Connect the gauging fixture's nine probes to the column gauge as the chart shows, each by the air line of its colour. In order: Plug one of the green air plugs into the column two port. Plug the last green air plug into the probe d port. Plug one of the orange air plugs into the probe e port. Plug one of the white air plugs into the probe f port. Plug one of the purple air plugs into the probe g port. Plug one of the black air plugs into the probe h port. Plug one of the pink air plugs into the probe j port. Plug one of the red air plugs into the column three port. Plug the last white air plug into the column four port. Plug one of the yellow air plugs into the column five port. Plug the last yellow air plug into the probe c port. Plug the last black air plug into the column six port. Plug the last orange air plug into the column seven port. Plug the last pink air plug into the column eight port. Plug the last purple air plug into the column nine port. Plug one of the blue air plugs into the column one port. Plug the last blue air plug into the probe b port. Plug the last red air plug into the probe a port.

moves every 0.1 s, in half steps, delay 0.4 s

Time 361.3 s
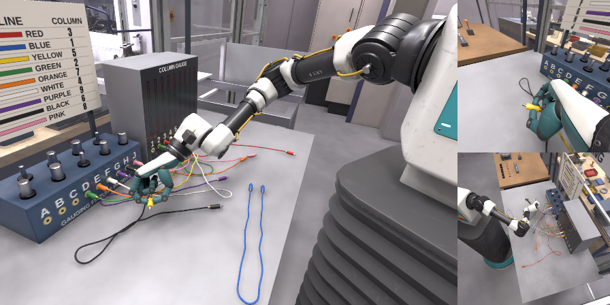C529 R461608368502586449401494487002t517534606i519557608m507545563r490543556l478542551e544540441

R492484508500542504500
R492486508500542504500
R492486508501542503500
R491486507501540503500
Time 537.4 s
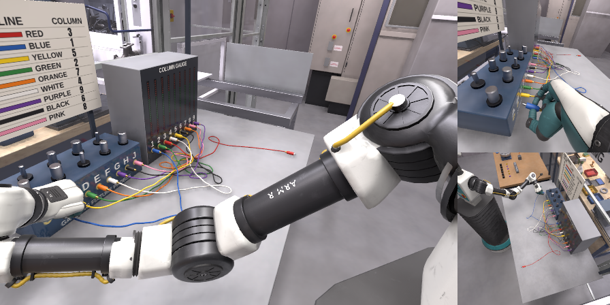C529 R414603354461585535553490584002t518534606i519558608m507545563r490543556l478542551e498582317

R530556527512490487500
R516544524509494493500
R505526515
R499512508503498499500
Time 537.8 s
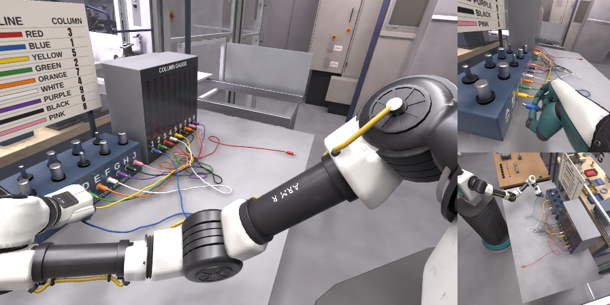C529 R418610357464585537548483586002t519534606i519557607m507545563r490543556l478542551e501585319

hold
R500498500500500500500
hold
hold
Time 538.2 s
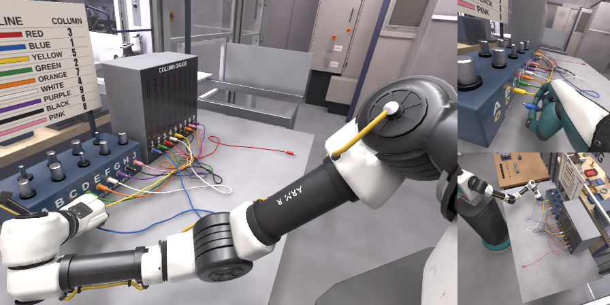C529 R421618362466585540544476586002t519534606i519557607m507545563r490543556l478542551e506589322

hold
R480496507
R462496514
R462494513
R480496507t500505498i500494497
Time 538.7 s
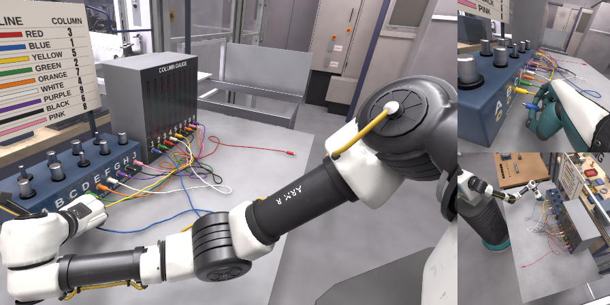C529 R420618362467585540544476587002t519534606i519557607m507545563r490543556l478542551e505589322

R492494503t500504499i500495498
R494494504
R495494502i501496498
R497494501t501504498
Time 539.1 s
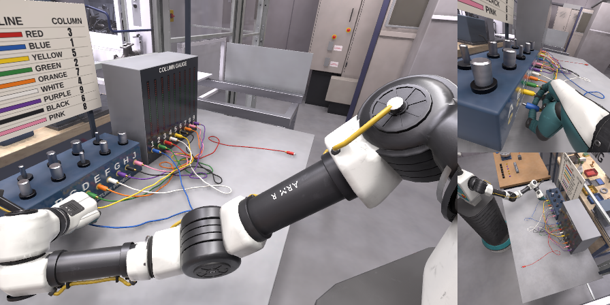C529 R415619364467585540544476586002t519534606i519557607m507545563r490543556l478542551e500584320

R497492501t501505498i501495497
R497492501t501506498i501494498
Rt501507498i501493497
Rt502508497i502492496
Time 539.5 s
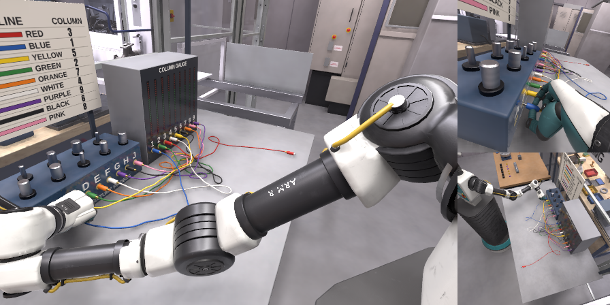C529 R413619365467585540544476587002t518534606i519557607m507545563r490543556l478542551e498582319

Rt502509496i502491495
Rt503510495i502490494
Rt502511494i501489493
R498492499t503516491i502484490
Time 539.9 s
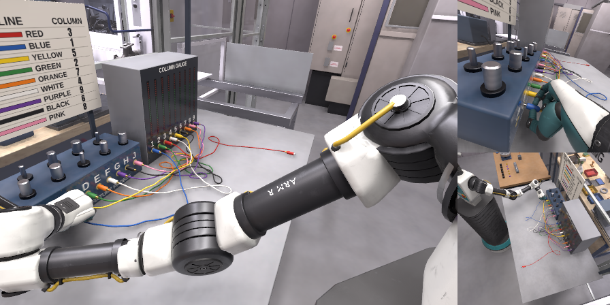C529 R412618365467585540544476587002t518534606i519557608m507545563r490543556l478542551e497581319

R496490498t503518490i503483489
R494490500t504519490
R491492501
R487492501t504519489
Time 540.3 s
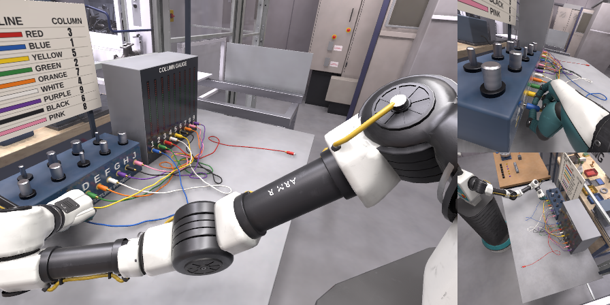C529 R412618365467585540544476587001t518535606i519557607m507545563r490543556l478542551e497581319

R484492502i504482488
R482490501
R485490500
R492492499
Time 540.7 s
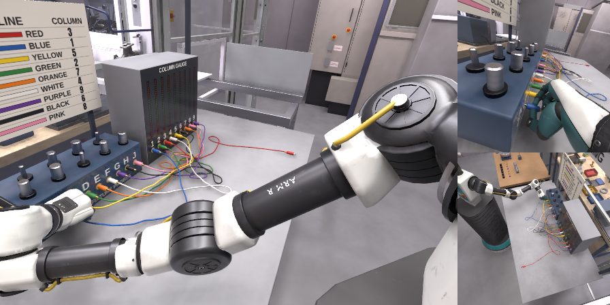C529 R412618365467585540544476587001t518535606i519557608m507545563r490543556l478542551e496580319

R503494499
R506496500
hold
hold
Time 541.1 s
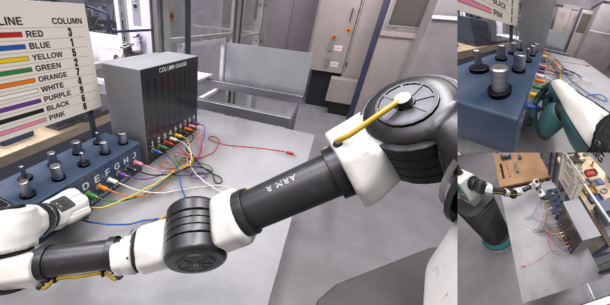C529 R410618365467585541544476586000t517536606i518557608m507545563r490543556l478542551e494578318

R503494499
hold
Rt503514492i503486491
Rt501505498i501495498
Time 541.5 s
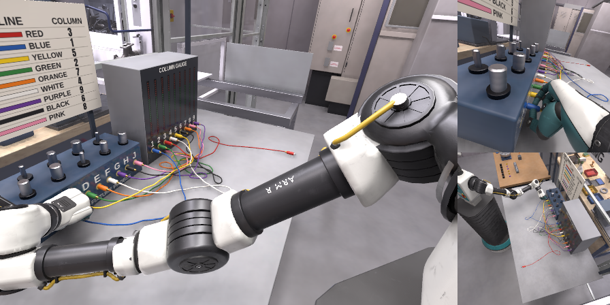C529 R411618365466585540544476587001t518535606i518557608m507545563r490543556l478542551e496580319

R500494500t500499500i500501500
R500492500t500497500i500503500
R503490497t500495500i499505499
R509484495t500493501i499508499m500499505r500498504l500499502
R515480491498498499500t500496500i499506500m500498507r500499504l500498505
R521472487495488496500t500499500m500499508r500498507l500499504
R528470484490478492500m500500506
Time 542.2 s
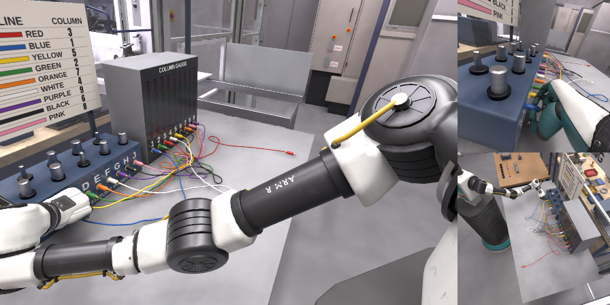C529 R410617366466585540544476587004t518533606i518559608m507545563r490543556l478542551e496579319

R528474485483476484500i500499500m500500505r500500503l500500502
R524480488479478478500r500500502
R519484491476482475500r500500502
R517486490475482470500r500500502l501500502
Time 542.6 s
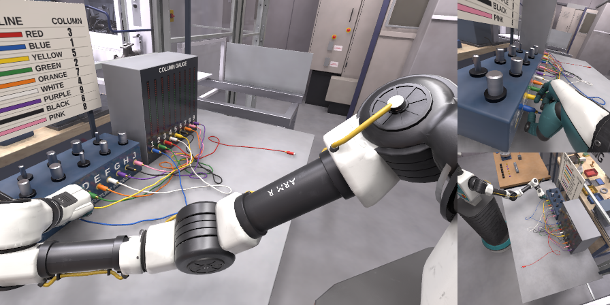C529 R413614364466587537539477589011t518528607i517566608m507543570r490541562l478540555e498582320

R516486492477480471500r500500502
R519488491478476474500
R520488493481472477500l500499501
R520488493482468480500
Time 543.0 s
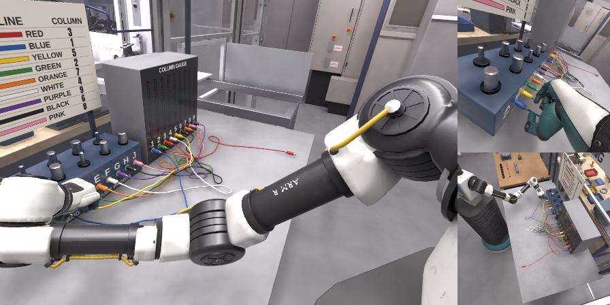C529 R418611361475595519523487596011t518529607i518565608m507543574r490540565l478540557e503585326

R518488492484466481500
R519490491485466483500
R518490492485466483500
R518492492485466483500
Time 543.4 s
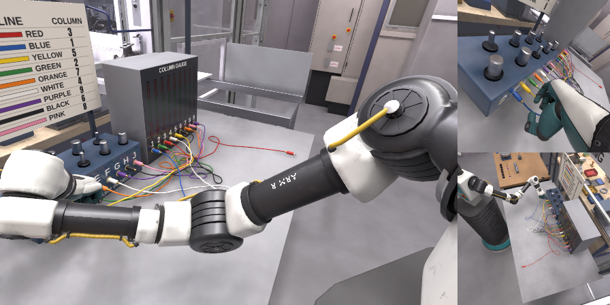C529 R421609359490600503505498600010t518529607i518565608m507543574r490540566l479539559e503584331

R518490492486464481500
R521490491485464483500
R519490491487464484500
R521492491486464486500
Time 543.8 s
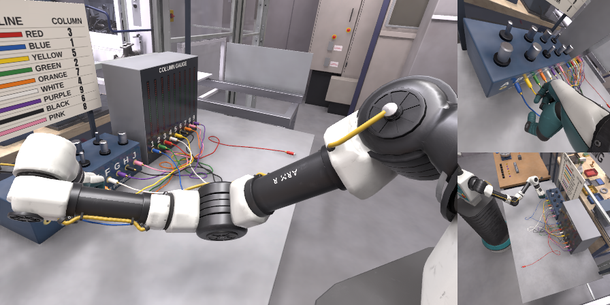C529 R425608357503600492482509598010t518529607i518565608m507543574r490540566l478539559e505583338

R521492491486462486500
R520490493488462487500
R521492491488462487500
R521492491487462488500
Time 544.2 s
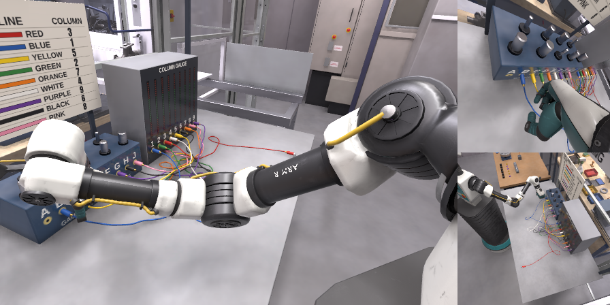C529 R429607355518597485460521589010t518529607i518565608m507543574r490540566l478539559e507582344

R522492489487462488500
R522492489489462489500
R522492489489462489500
R522492489489462489500
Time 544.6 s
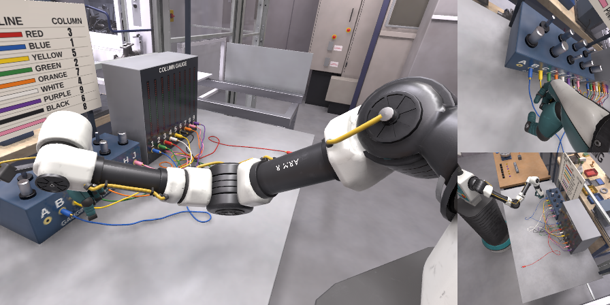C529 R433606353531594483441532574010t518529607i518565608m507543574r490540566l478539559e509579350

R522492489487462490500
R522492489487460490500
R523492490489460491500
R524492488489460491500
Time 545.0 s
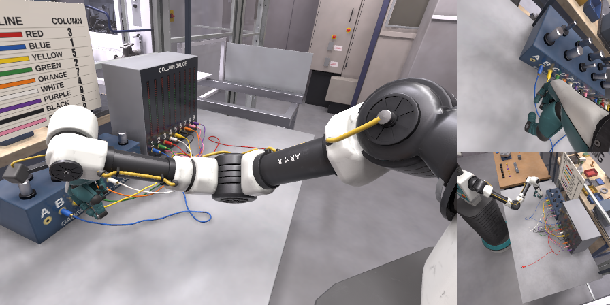C529 R437605352542590486427542554010t518529607i518565608m507543574r490540566l478539559e511577357

R524494488490460494500
R524494488489460495500
R522494488489460495500
R524492488489462495500
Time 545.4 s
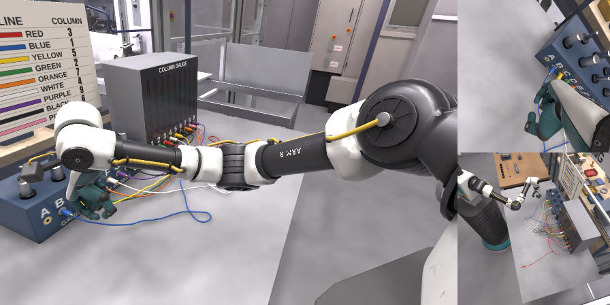C529 R442604350551586492419551529010t518529607i518565608m507543574r490540566l478539559e513573362

R522492488489462495500
R524494488487460495500
R522494488486460497500
R524494488486462497500
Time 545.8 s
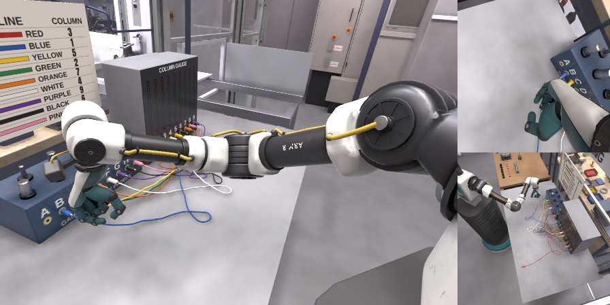C529 R446604348555583500417555503010t518529607i518565608m507543574r490540566l478539559e516569367

R524492488486462497500
R524494488484462496500
R522492488483462495500
R524494488483462495500
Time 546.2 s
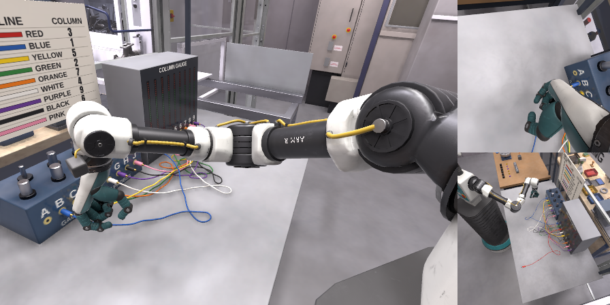C529 R451603347556582509421557476010t518529607i518565608m507543574r490540566l478539559e518565372

R524494488480464496500
R524494488480464496500
R522494488477464497500
R522494488477466497500
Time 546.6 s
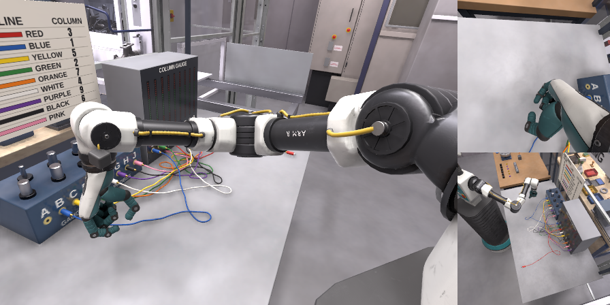C529 R455602345556582515433555450010t518529607i518565608m507543574r490540566l478539559e519560376

R522494489475468498500
R519494491471472501500
R518494492467476502500
R518494492464482504500
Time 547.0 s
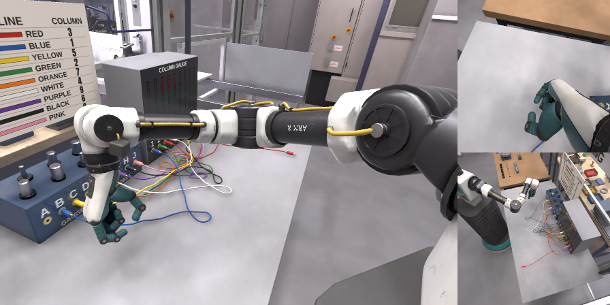C529 R459602343554583517449548428010t518529607i518565608m507543574r490540566l478539559e520555379

R516494492462484504500
R516494493464482504500
R516494492466478503500
R519494491471474503500
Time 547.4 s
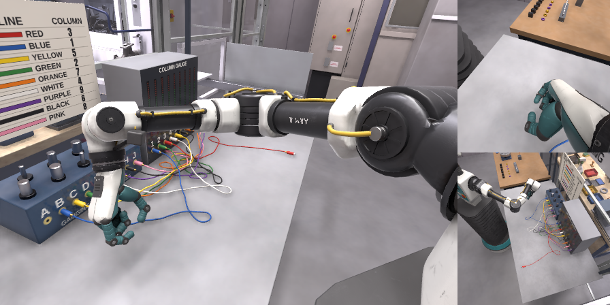C529 R463601341551586510464531412010t518529607i518565608m507543574r490540566l478539559e521549382

R519494491478474502500
R519494491488476502500
R514494493496486500500
hold
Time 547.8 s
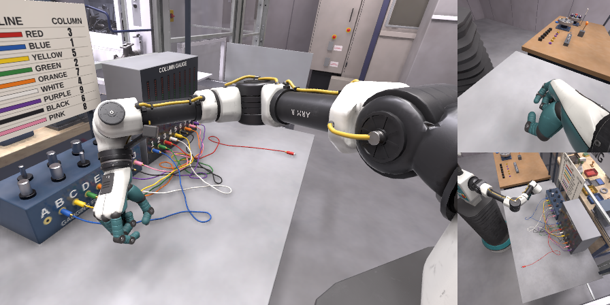C529 R466601339548588495476508403010t518529607i518565608m507543574r490540566l478539559e522542384

hold
hold
hold
hold
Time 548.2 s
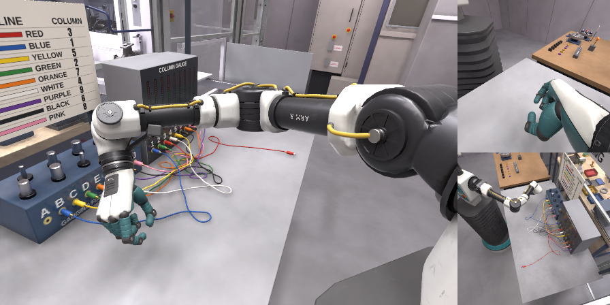C529 R469600338547588495489500401010t518529607i518565608m507543574r490540566l478539559e521546383

B500499500
B498498499
B495495497
B493492495
B491489493
B489487491
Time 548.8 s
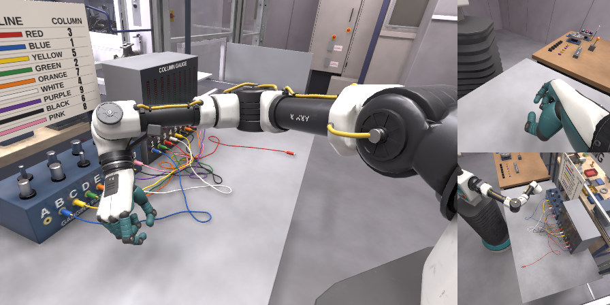C529 R469600338548588495489500401010t518529607i518565608m507543574r490540566l478539559e521546383

B486484490
B484482488
B482479487
B480477485
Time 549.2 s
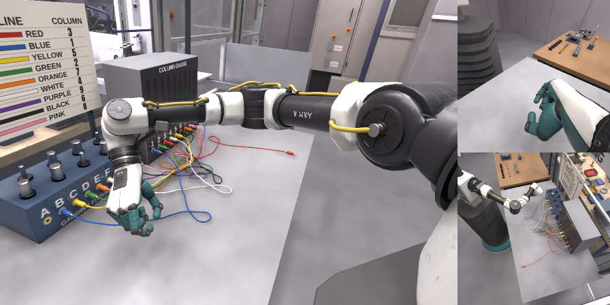C529 R471600344548588494487500401010t518529607i518565608m507543574r490540566l478539559e524546387

B478475484
B477474483
B476472482
B474470481
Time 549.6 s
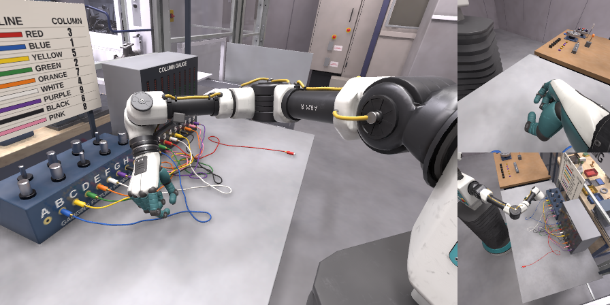C529 R477600358547588492484500401010t518529607i518565608m507543574r490540566l478539559e532546399

B473469480
B472468479
B471467478
B470466478
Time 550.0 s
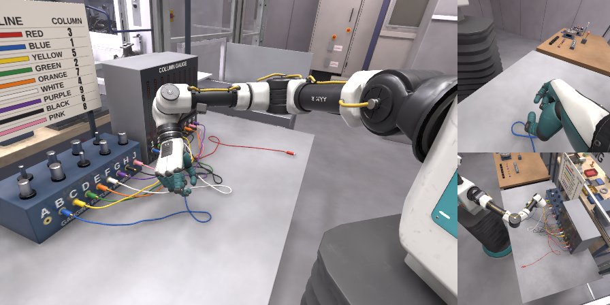C529 R487600378547588490479500402010t518529607i518565608m507543574r490540566l478539559e543546415

B470466478
B469465478
B469465477
B470465477
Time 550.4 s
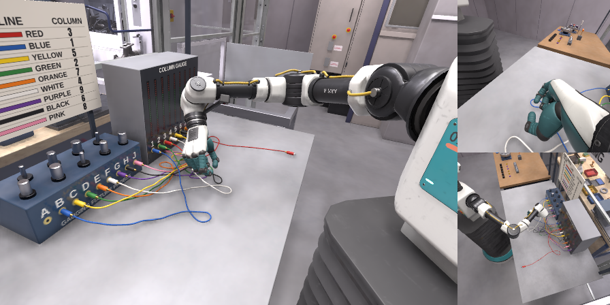C529 R500600400546588487473500404010t518529607i518565608m507543574r490540566l478539559e558546434

B470466478
B471467479
B471468479
B473469480
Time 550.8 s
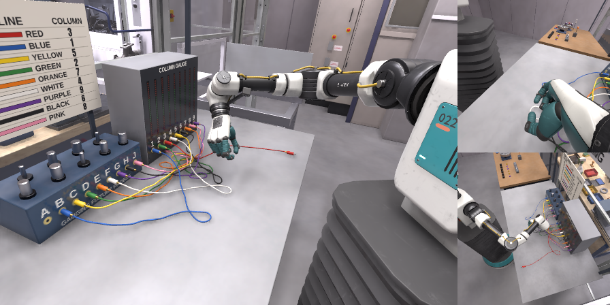C529 R516600424545588484466500406010t518529607i518565608m507543574r490540566l478539559e576546453

B474470481
B475471481
B476473482
B478475484
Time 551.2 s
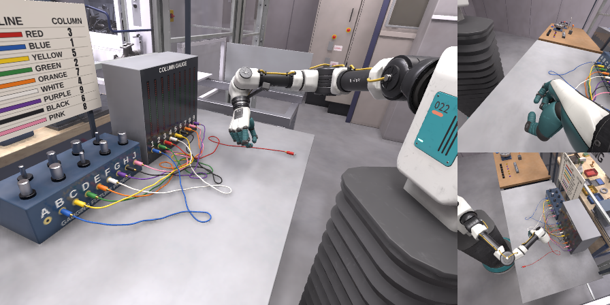C529 R533600445544588481460500408010t518529607i518565608m507543574r490540566l478539559e594546470

B480477485
B482478486
R499498497 B483480488
B485483489
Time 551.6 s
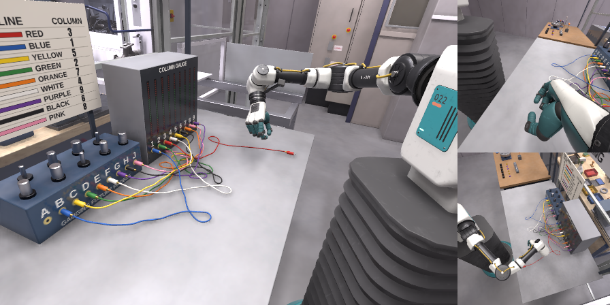C529 R548600462543588478456500410010t518529607i518565608m507543574r490540566l478539559e611546485

B488486491
B490489492
B492491494
B495494496
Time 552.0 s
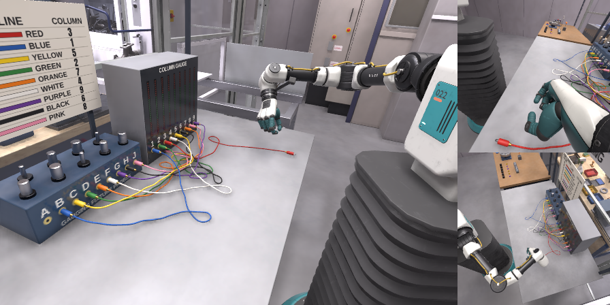C529 R559600474542588477452500412010t518529607i518565608m507543574r490540566l478539559e624546495

B497496498
hold
hold
hold
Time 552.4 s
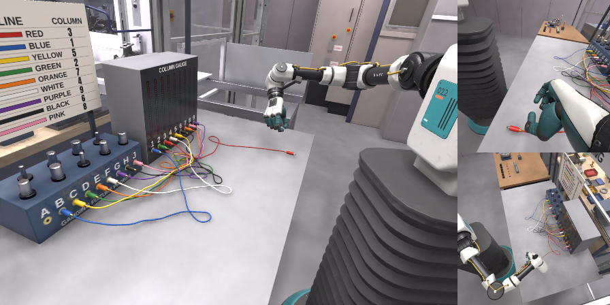C529 R565600480541588476450500413010t518529607i518565608m507543574r490540566l478539559e631546500

R500512504500496500500
R502528516500494500500
R501550524499488497500
R502564527499484497500
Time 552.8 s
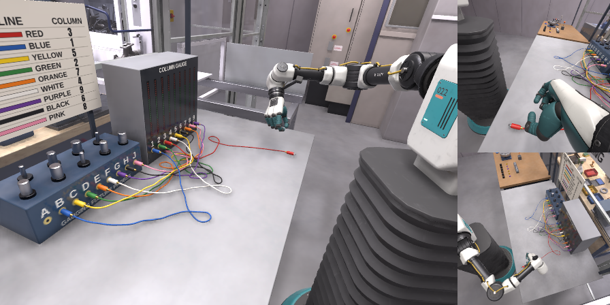C529 R566600481541588476450500413010t518529607i518565608m507543574r490540566l478539559e633546501

R503564519499484497500
R505552513501490498500
R507532505
R506516500
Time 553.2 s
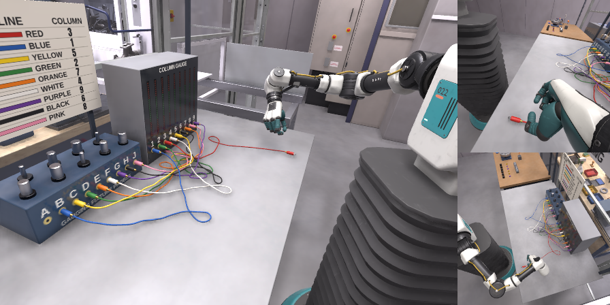C529 R566607485543587477455499411010t518529607i518565608m507543574r490540566l478539559e630555498

hold
hold
hold
R524514484
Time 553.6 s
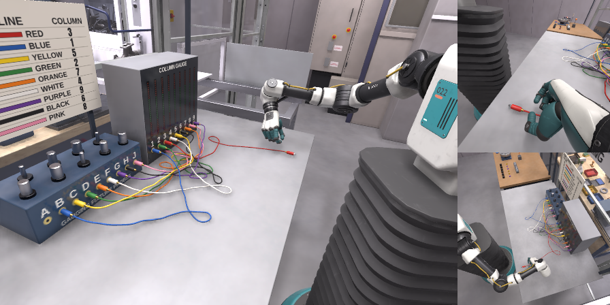C529 R567617488546587480460500408010t518529607i518565608m507543574r490540566l478539559e625567492

R544530473500498500500
R552538469
R540536475
R526532485
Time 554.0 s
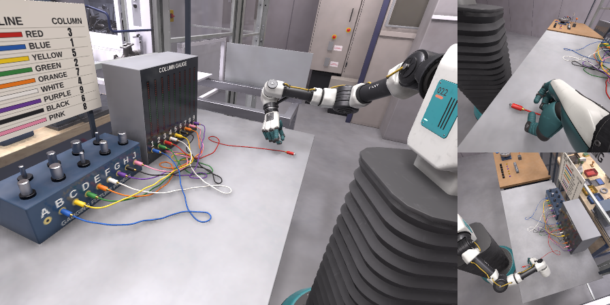C529 R567618488545587480460500408010t518529607i518565608m507543574r490540566l478539559e625567492

R512526492
R503518497
R501512498
hold
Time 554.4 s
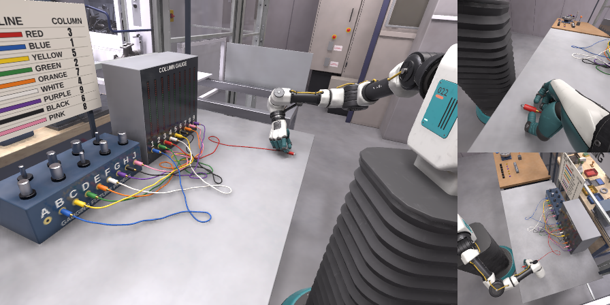C529 R576626483546587480461500408010t518529607i518565608m507543574r490540566l478539559e633565494

Rt499500500
Rt498500500
Ri500501501m499500501
Rt498500501
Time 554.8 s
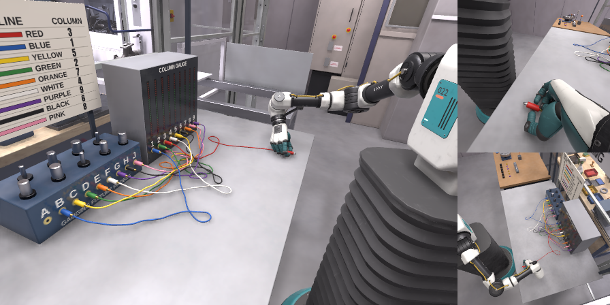C529 R577629482546587480461500408010t519529606i518564607m507543574r490540566l478539559e634567493

hold
Rt497500501i499501502m500501501
R502504496t498505501i500496501
R500504496
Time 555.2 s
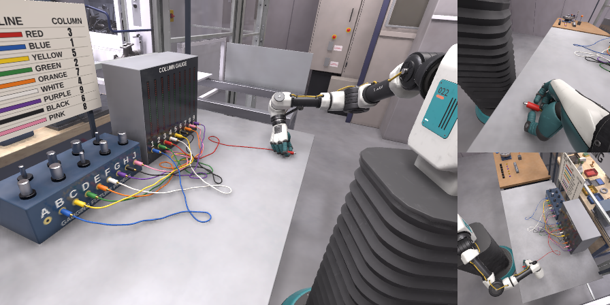C529 R577629482545587480461500408010t519529606i518564607m506543574r490540566l478539559e634567492

R500502494i500495500
Rt499502500i500495500
R502500496i500495500
Rt499499500i500498500
